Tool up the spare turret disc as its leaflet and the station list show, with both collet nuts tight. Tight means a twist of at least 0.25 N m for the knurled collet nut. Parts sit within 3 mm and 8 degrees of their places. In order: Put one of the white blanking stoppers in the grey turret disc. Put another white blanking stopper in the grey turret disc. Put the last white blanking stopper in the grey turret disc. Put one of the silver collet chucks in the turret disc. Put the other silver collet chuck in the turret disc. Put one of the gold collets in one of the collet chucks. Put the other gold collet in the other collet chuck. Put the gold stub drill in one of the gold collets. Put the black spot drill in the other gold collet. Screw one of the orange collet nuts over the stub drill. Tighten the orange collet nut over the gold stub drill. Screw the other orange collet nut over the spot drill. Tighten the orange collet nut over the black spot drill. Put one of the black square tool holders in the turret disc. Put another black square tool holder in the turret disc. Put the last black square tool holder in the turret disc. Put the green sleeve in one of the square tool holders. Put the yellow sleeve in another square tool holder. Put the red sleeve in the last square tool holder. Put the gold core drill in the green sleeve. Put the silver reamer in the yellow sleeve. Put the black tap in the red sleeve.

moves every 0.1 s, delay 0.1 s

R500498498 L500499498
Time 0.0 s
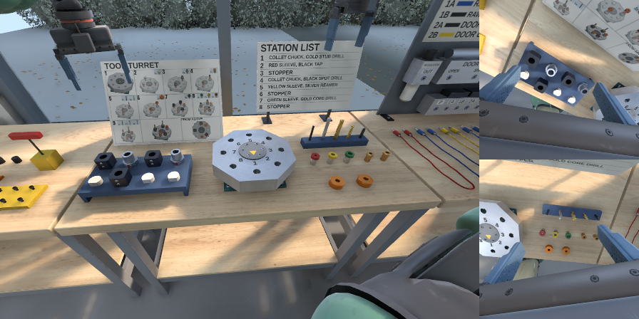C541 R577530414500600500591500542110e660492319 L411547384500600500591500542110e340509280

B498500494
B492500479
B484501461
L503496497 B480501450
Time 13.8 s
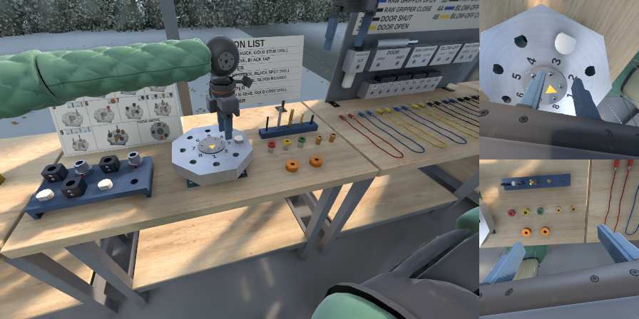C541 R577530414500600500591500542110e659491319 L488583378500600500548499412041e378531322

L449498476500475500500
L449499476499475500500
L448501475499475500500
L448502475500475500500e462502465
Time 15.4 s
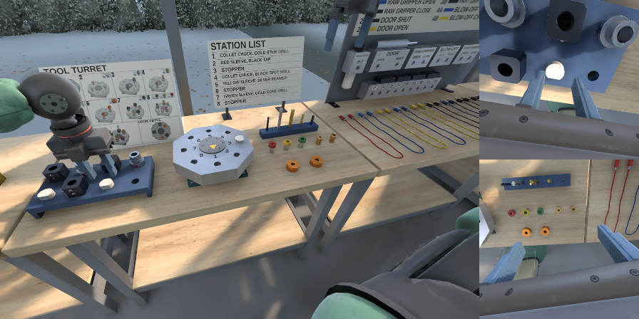C541 R578530414500600500591500542110e661492320 L411593343501600501597499524041e320536255

hold
hold
hold
hold
hold
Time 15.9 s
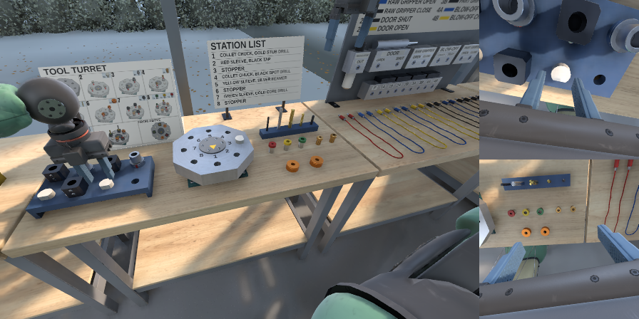C541 R578530414500600500591500542110e660492320 L409594342500600500596500527041e319537253

L501505499500500500507
L502511500500501500500
L502515500
L501514499
L500509498
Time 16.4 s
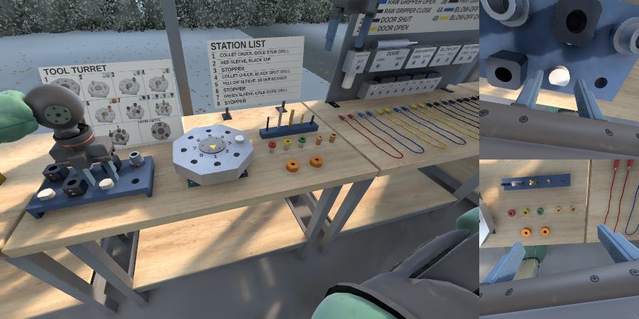C541 R578530414500600500591500542110e660492320 L410598343500600500597500526048e320539254

hold
hold
L500499499500500500460
L500499499500500500460
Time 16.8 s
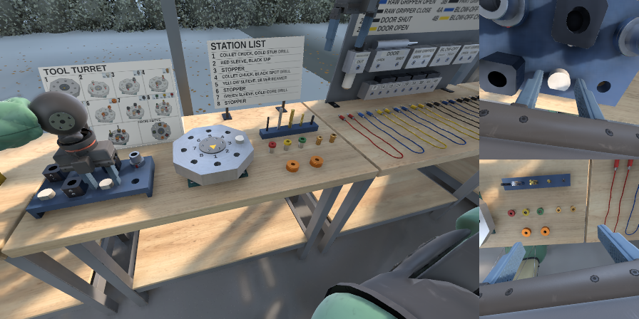C541 R578530414500600500591500542110e660492320 L410601342500600500597500526048e320540254

L499500499500500499460
L499499499500500499465
hold
hold
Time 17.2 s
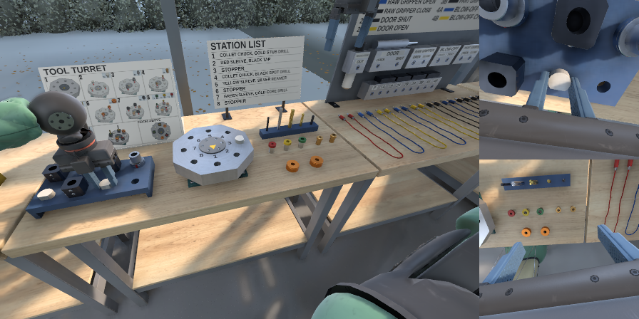C541 R578530414500600500591500542110e660492320 L410601343500600500597500526031e319541254

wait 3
L500485499e502491503
L501471500500502500500
L510463509500514501500
L521468518500527500500
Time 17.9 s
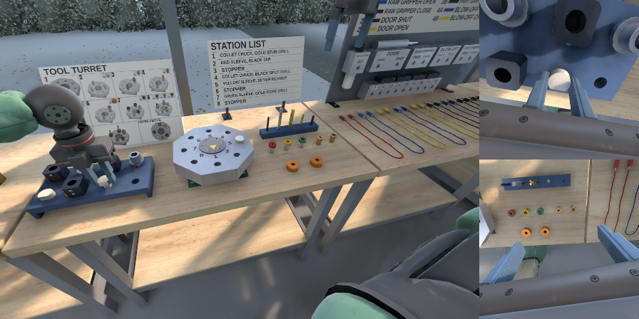C541 R578530414500600500591500542110e661492320 L410596343500600500597500525031e320537254

L528475525500536500500
L529481528500540500500e521492541
L529487527500541500500
L529488527501541500500
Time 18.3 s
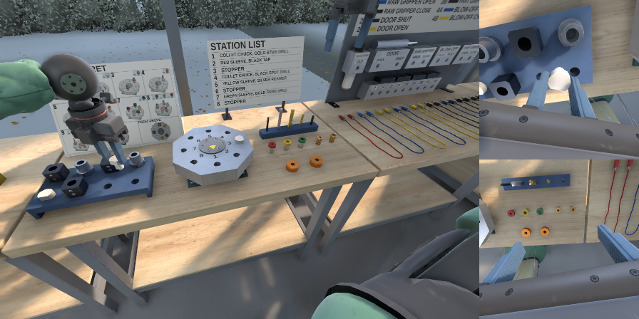C541 R578531414500600500591500542110e660492320 L420585352500600499598500479031e326533268

L530491528501541500500
L530492528501541500500e526503540
L530494527500541500500e527501538
L531494527500542500500e528502537
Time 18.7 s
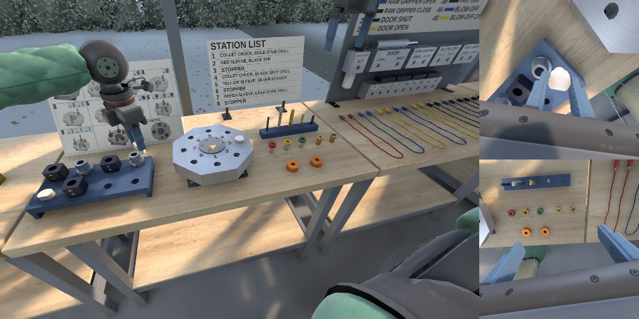C541 R577530414500600500591500542110e660492319 L432582364500600500570500429031e335533283

L531496528500542500500e529507537
L531496528501541499500e531506536
L530499528501541499500
L529500527501541500500
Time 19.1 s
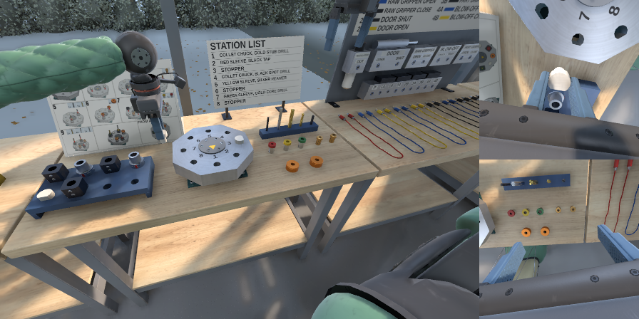C541 R577530414500600500591500542110e660492319 L444580376500600499519499402031e346533297

L528503526501539500500
L526506523501535500500e530508528
L520510517500527500500
L512511510500517500500
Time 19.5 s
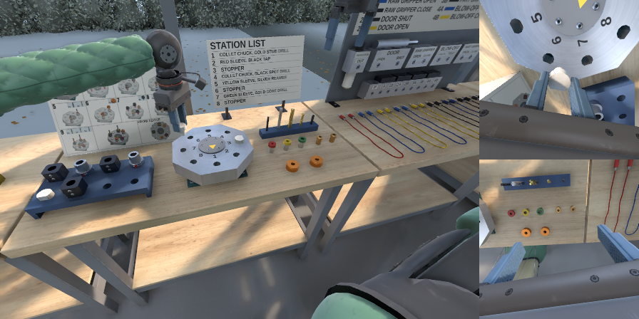C541 R577530414500600500591500542110e660491319 L456582387500600500465500406031e357536308

L504507504501508500500
hold
L500498499
hold
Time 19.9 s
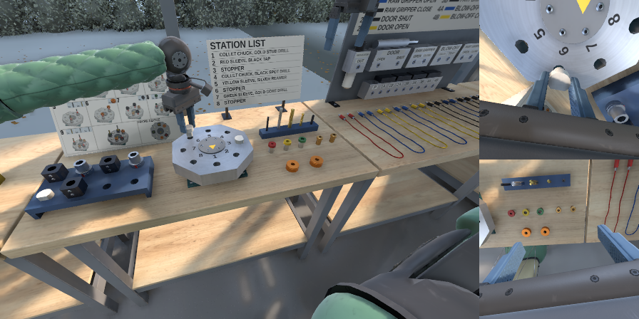C541 R577530414500600500591500542110e660491319 L459585390500600500450500413031e361538311

hold
L500500499
L499501498
L499502498
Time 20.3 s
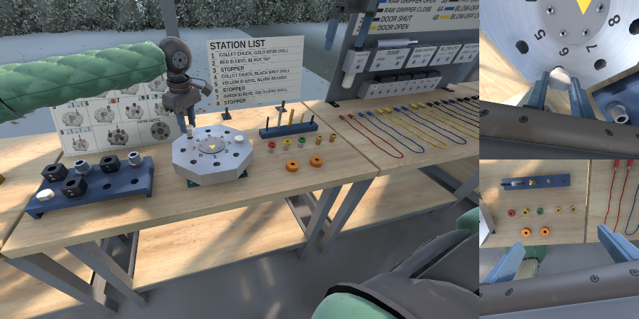C541 R577530414500600500591500542110e660491319 L459586390500600500450500413031e361538311

L499503498
L500504499
L500505499
L500505499
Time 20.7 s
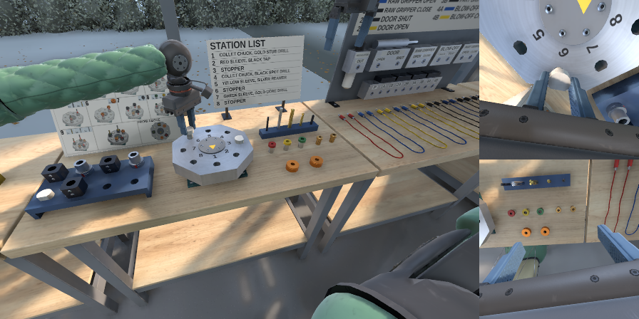C541 R577530414500600500591500542110e660491319 L459587390500600500450500413031e361539311

L500506498
L500506498
L500504498
L500504498
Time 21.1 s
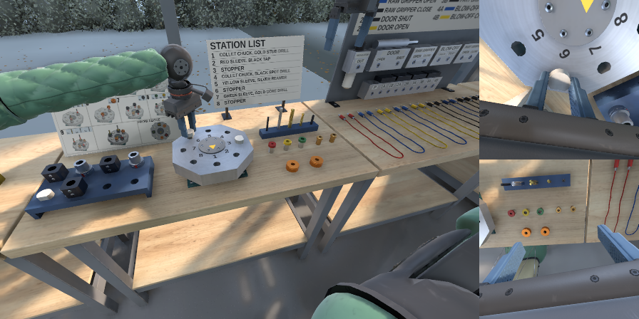C541 R577530414500600500591500542110e660491319 L459590390500600500450500413031e360540311

L500504498
L500505498
L500505498
hold
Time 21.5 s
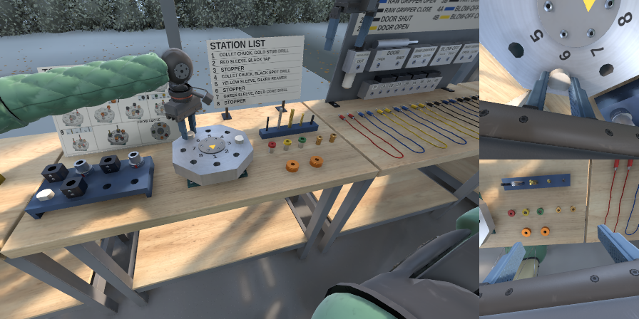C541 R577530414500600500591500542110e660491319 L459592390500600501450500413031e360542311

hold
L500500498499500500510
hold
L500499498
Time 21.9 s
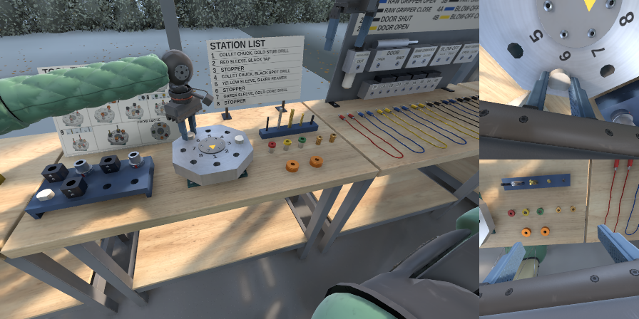C541 R577530414500600500591500542110e660491319 L459593390500600500450500413031e360542311

L500497498
L500490498
L497483497500498500500
L485475489500489500500e492487492
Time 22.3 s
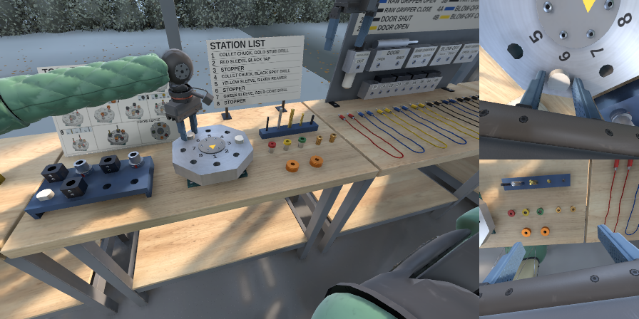C541 R577530414500600500591500542110e660491319 L459592390500600499450499413041e361541311

L471470480501478500500e479483480
L460474472501469499500e468489470
L454483468500464499500e466494466
L452491467499463500500e466495463
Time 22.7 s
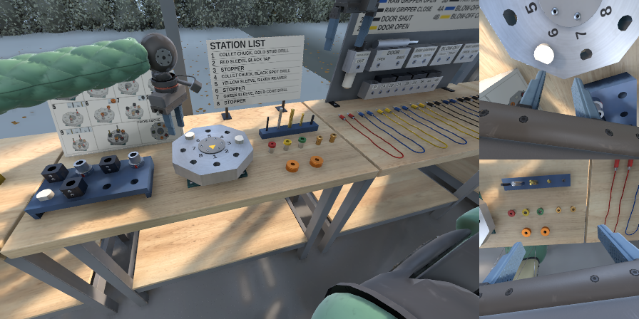C541 R577530414500600500591500542110e660491319 L449582383500600500475500403041e352535303

L452494468499462500500
L452495468500461500500
L451497467500461500500
L451499466500461500500e470500455
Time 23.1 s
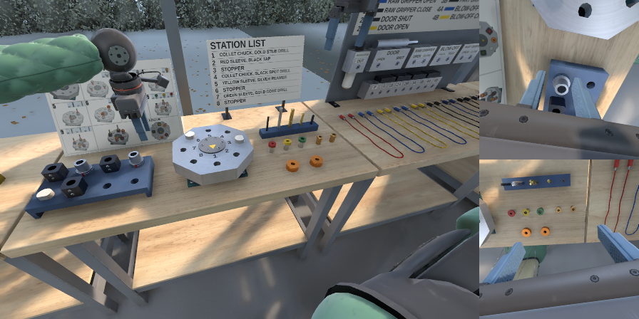C541 R577530414500600500591500542110e660491319 L430579371500600500529500404041e337533285

L451501466499461500500e472501454
L451502466499462500500e475503454
L452505467499462500500e476506452
L451505467500462500500e478506450
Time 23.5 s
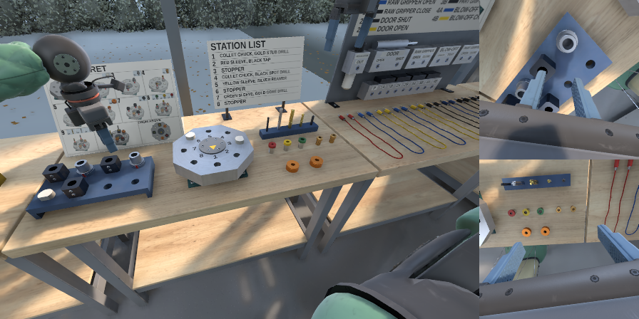C541 R577530414500600500591500542110e661492319 L411580357500600500575500434041e325534265

L452506467500462500500e480506449
L452509467500462500500e483508450
L453513468500463500500e486510452
L458517470499466500500e489511457
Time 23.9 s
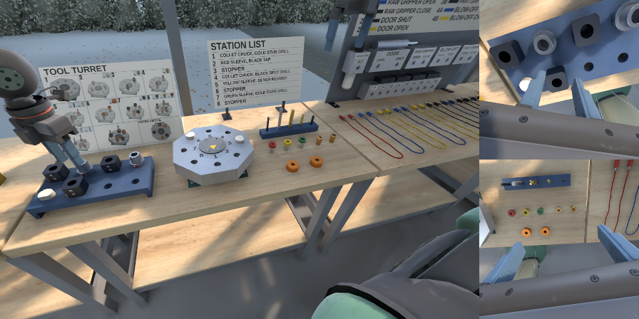C541 R578530414500600500591500542110e661492320 L391583344501600501598500482041e316536242

L464520475499471500500
L475521483500480501500
L486518490500490501500
L495510495500496500500
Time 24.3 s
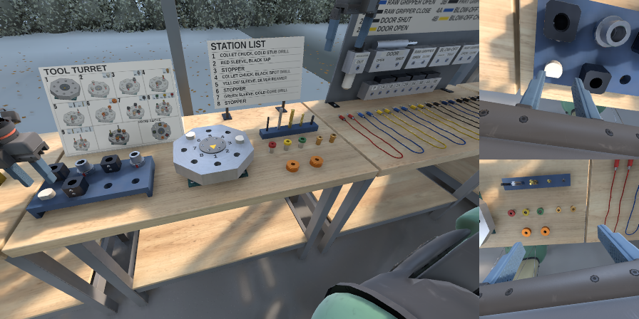C541 R578530415500600500591500542110e661492320 L376591334500600500597500523041e312540225

L499503498
L500499499
hold
L499500499
L499505499
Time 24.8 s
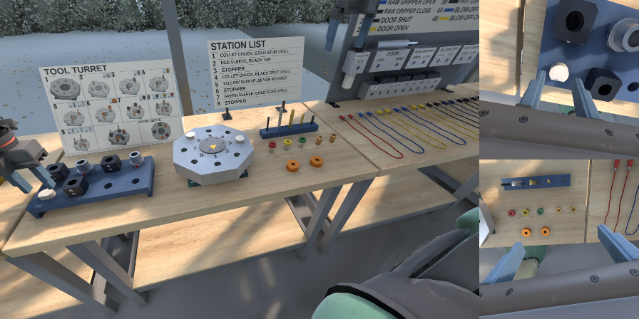C541 R578530415500600500591500542110e661492320 L375594333500600500596500527041e312542224

L500511499
L500515499
L500515499
L500510499
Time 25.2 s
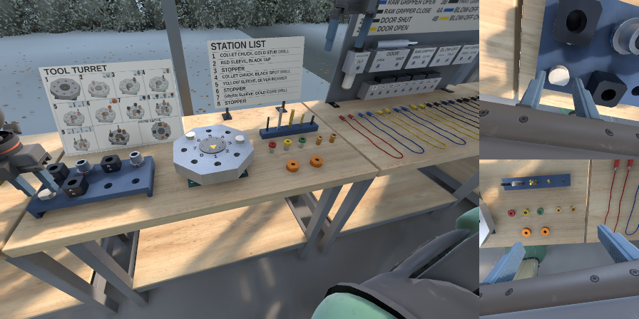C541 R578530415500600500591500542110e661492320 L375598333500600500596500527041e312543224

hold
hold
L499499499500500500460
hold
hold
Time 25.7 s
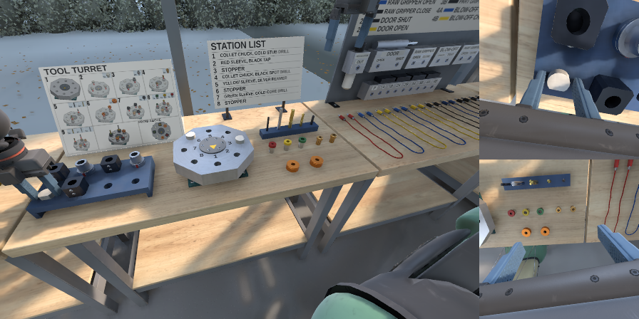C541 R578530415500600500591500542110e661492320 L375601333500600500596500527041e312545224

L500499499
hold
hold
L500484499
L501469499500501500500e501488504
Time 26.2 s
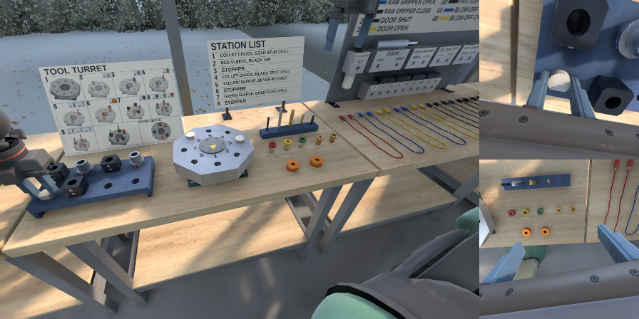C541 R578530415500600500591500542110e661492320 L375601333500600500596500527031e312545224

L511458502500503500500e503483513
L523459505500506500500e505483523
L536465509500509500500e508485535
L545472511500511500500e510485541
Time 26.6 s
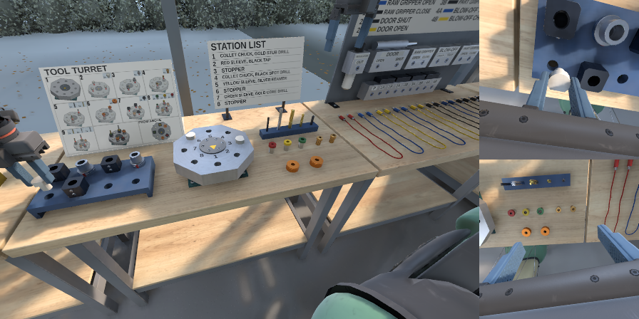C541 R578530415500600500591500542110e661492320 L380587335500600500597500523031e313539228

L551481512500512500500e513486547
L553485513500513500500e515489550
L552489513500513500500e516491549
L554492513500513499500e520493552
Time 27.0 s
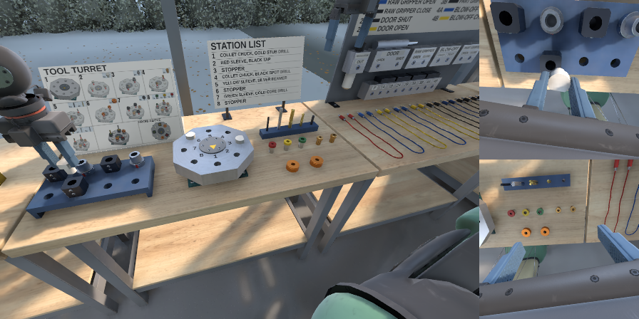C541 R578531414500600500591500542110e660492320 L399578340499600500600501506031e317532245

L553494513500512499500e521494550
L553496513501513499500e524494550
L555498514501514500500
L553499513500513500500
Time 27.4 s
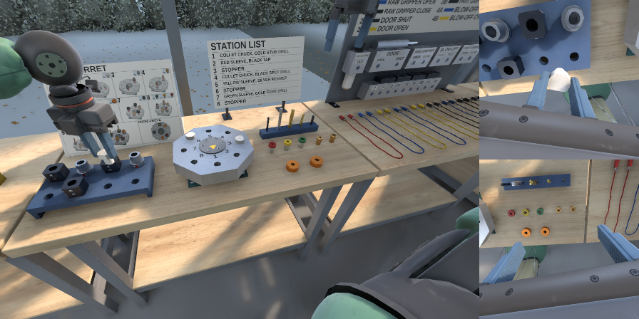C541 R578531414500600500591500542110e660492320 L421576346500600500599500488031e326529265

L554501513500513500500
L553502513500513499500e533499548
L553505513501513499500e536500547
L552507513501512499500e536504545
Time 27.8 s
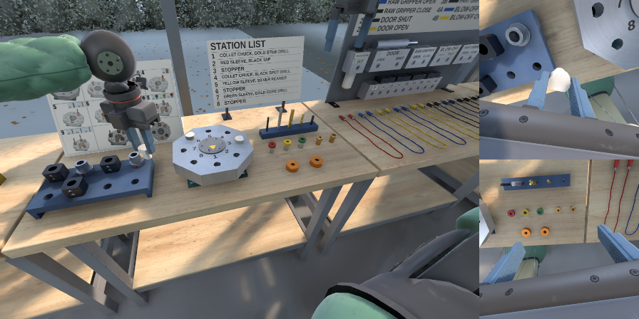C541 R577531414500600500591500542110e660492319 L443577352500600499595500469031e337527284

L549511511501512500500e536506542
L542513510500510500500
L531516507500508500500
L517514504500504499500
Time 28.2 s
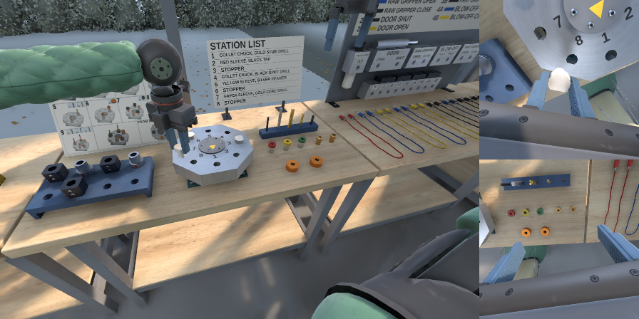C541 R577530414500600500591500542110e660491319 L463582358499600500589500454031e351528301

L506508501501502499500
hold
hold
hold
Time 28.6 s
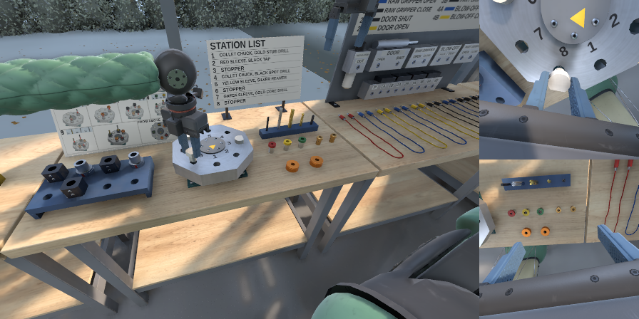C541 R577530414500600500591500542110e660491319 L468586359500600500587500450031e354530304

hold
L500500499
L500501498
L499502498
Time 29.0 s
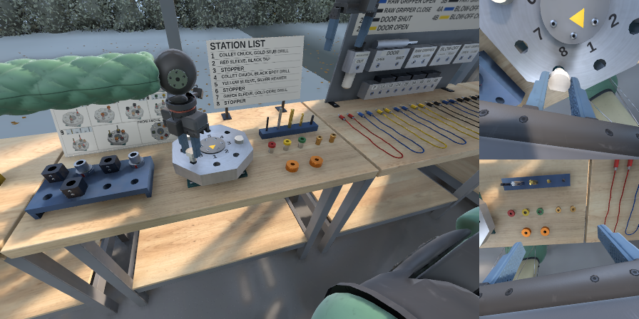C541 R577530414500600500591500542110e660491319 L468586359500600500587500450031e354530304

L499503498
L499504499499499500500
L500505499
L500505499500500500500
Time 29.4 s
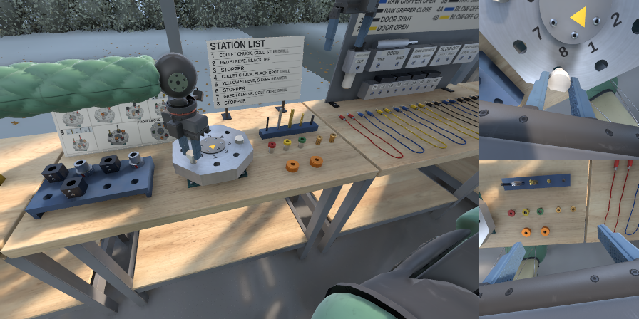C541 R577530414500600500591500542110e660491319 L468588359500600500587500451031e354532305

L500499499500500500500
L500495498
L500495498
hold
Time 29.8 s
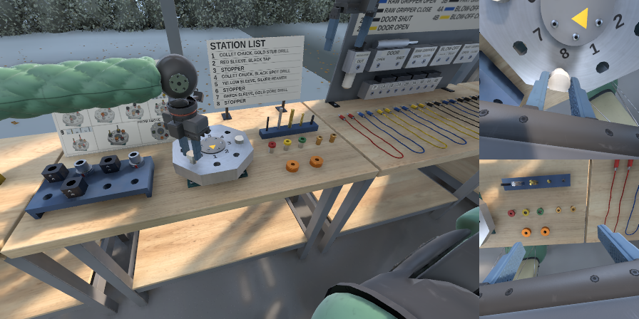C541 R577530414500600500591500542110e660491319 L468588359500600499587500451031e354532305

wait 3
L500499498
L500498498
L500498498500501500500
hold
L499500498
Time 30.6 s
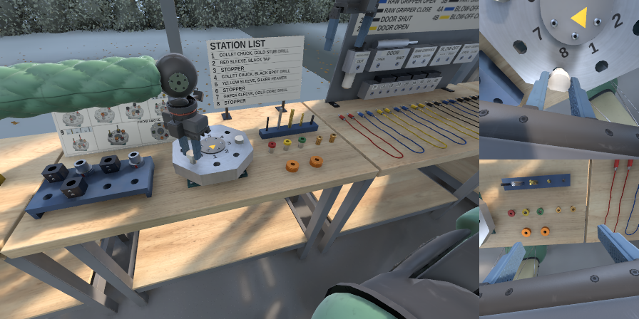C541 R577530414500600500591500542110e660491319 L468588359500600499587500451031e354532305

L499502498
L499505498
L500506498
L500508498
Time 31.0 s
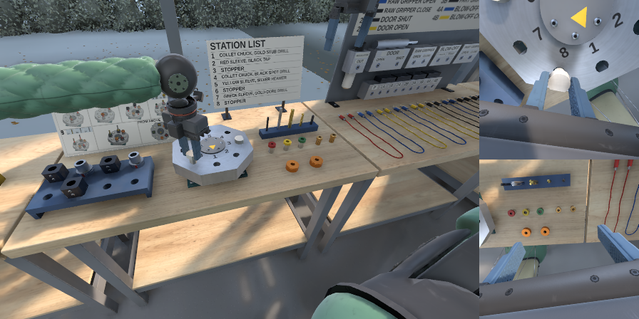C541 R577530414500600500591500542110e660491319 L468588359500600500587500451031e354532305

L500506498
L500504497
L500504497
L500504497
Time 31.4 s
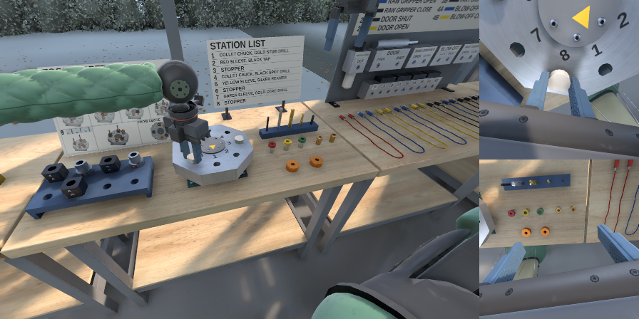C541 R577530414500600500591500542110e660491319 L468591359500600500587500451031e354534305

L500505498
L500503497
hold
L500500497
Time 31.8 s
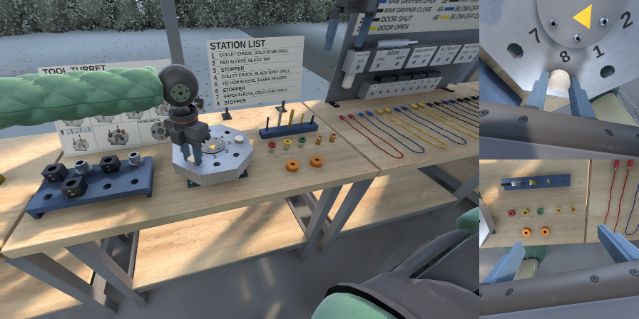C541 R577530414500600500591500542110e660491319 L468593359500600500587500451031e354535305

hold
L500500497500501499510
hold
L500499498499500500500
L500498498
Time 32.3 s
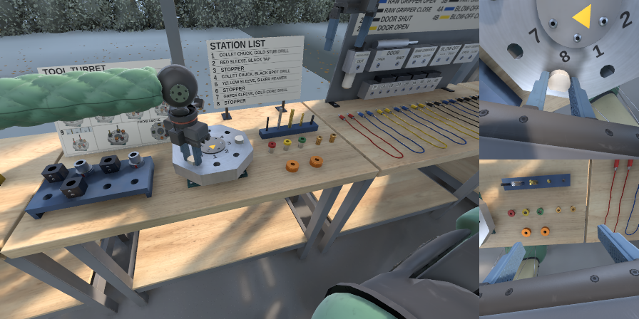C541 R577530414500600500591500542110e660491319 L468593359500600500587500450034e354535305

L500497499
L500492499
L499486499500500500505
L487477501500494500500
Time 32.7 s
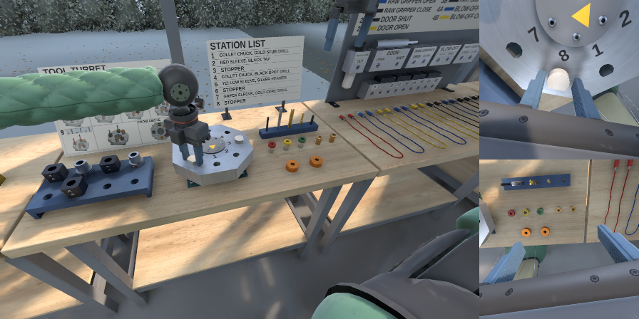C541 R577530414500600500591500542110e660491319 L468592359500600499587500450041e354535305

L471472503501486500500
L454475506501478500500e477488474
L446486506500474500500e473494470
L442495507500472500500e473500469
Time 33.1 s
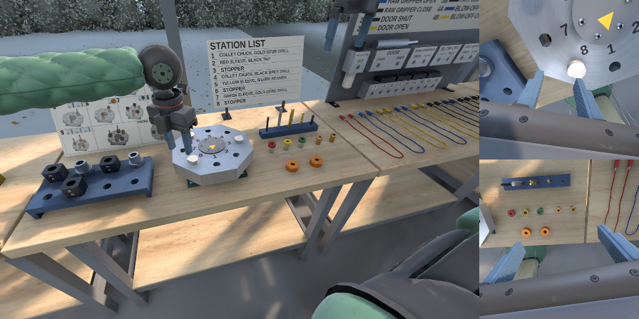C541 R577530414500600500591500542110e660491319 L458583360500600500594500466046e348530298

L442500508500472500500e474503469
L444505508500473500500
L447509507500475500500
L458511505500480501500
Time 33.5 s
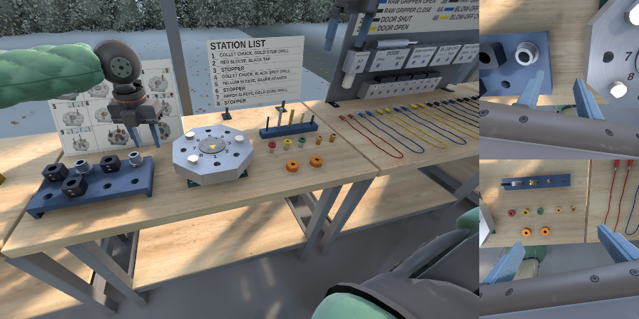C541 R577530414500600500591500542110e660492319 L435583364500600500600500505046e337530284

L472511503501486501500
L486508501501493500500
hold
L499499499500500500500
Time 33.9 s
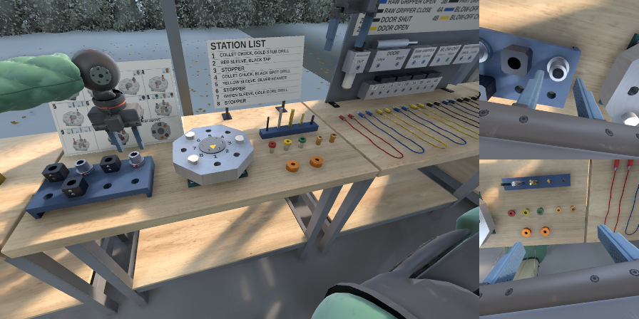C541 R578530414500600500591500542110e660492319 L422587365500600500597500526046e332533277

hold
hold
hold
L500505498
L500512498
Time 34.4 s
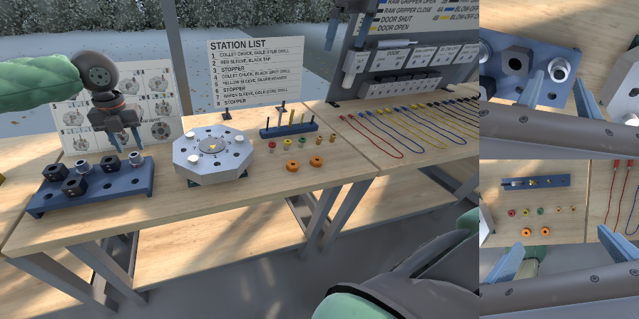C541 R577530414500600500591500542110e660492319 L422588366500600500597500526046e331533277

L500520498e502508505
L500521499e502509505
L500514499e502509505
L500506499
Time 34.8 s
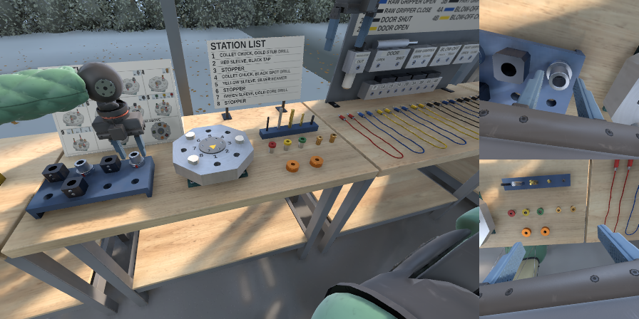C541 R577530414500600500591500542110e660492319 L422595365500600500597500526046e331535277

hold
hold
L499499498500500500460
L499499499500500500460
L500499499500500500460
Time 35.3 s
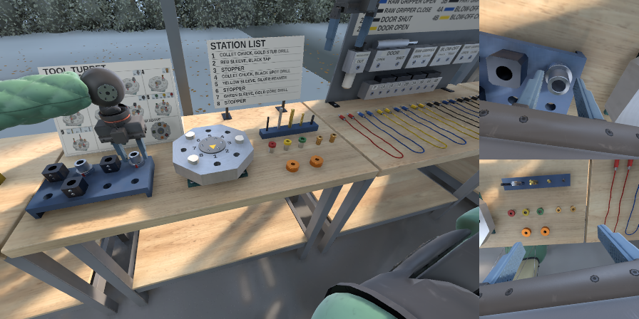C541 R577530414500600500591500542110e660492319 L422596365500600500597500526046e331537277

L500499499
L500499498500500500470
hold
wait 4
L499490499
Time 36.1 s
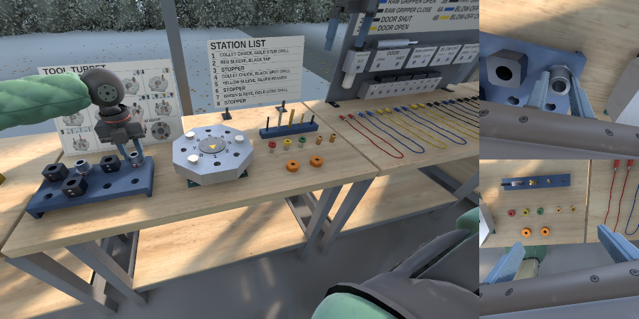C541 R577530414500600500591500542110e660492319 L422596365500600500597500526030e331537277

L499480499
L500469499
L503465498
L516464496e510482511
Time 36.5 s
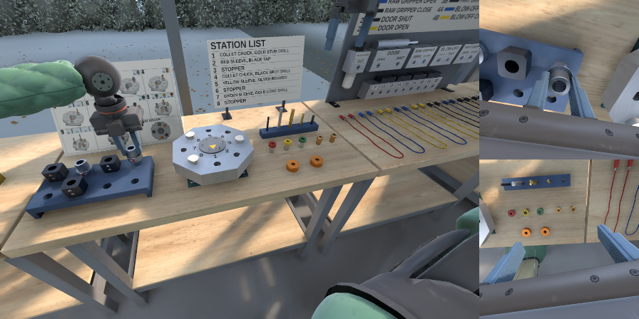C541 R578530414500600500591500542110e660492319 L422589365500600500597500526030e332534277

L531467495e516481519
L544473493e522484527
L551479492e525489531
L552484492e527490532
